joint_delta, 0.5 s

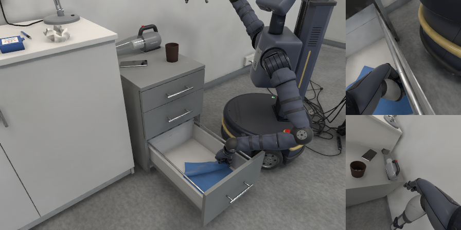R joints 141 44 -87 86 -81 104 -136, 470 -230 873, 0 0 -100, 100 0 0, 96, tips 15 -12 123, 21 106 124, 4 106 125, -13 107 122, -28 104 102. L joints -29 39 -1 103 59 -60 -40, 245 320 108, -33 4 -94, -68 68 26, 0, tips 16 -35 125, 17 -52 126, 6 -45 62, -10 -43 56, -22 -42 51. Torso joints 169. Camera 415 1347 1140, 11 -82 -57, -99 -12 -2

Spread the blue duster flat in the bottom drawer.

L503497496489499507492501t500489496i501508497m500501503r500501502l501501501
